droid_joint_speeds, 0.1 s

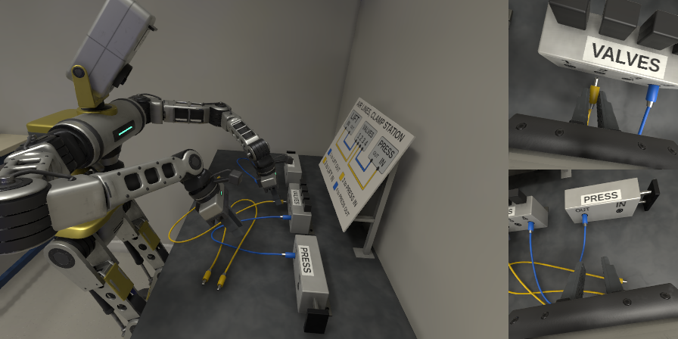R joints 108 57 -108 123 -114 64 64, 479 -197 146, 55 9 -83, 16 -99 0, 28. L joints 85 23 -96 79 -113 70 63, 587 101 46, 39 1 -92, 3 -100 0, 14. Torso joints 403. Base. Camera 547 -722 581, -6 89 -45, 99 9 5

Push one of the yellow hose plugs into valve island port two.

[0.00, -0.01, 0.00, 0.00, 0.00, 0.00, 0.00, 0.75, 0.01, -0.07, 0.05, -0.23, 0.19, 0.06, -0.22, 1.00, 0.000, 0.000, 0.000, 0.00]
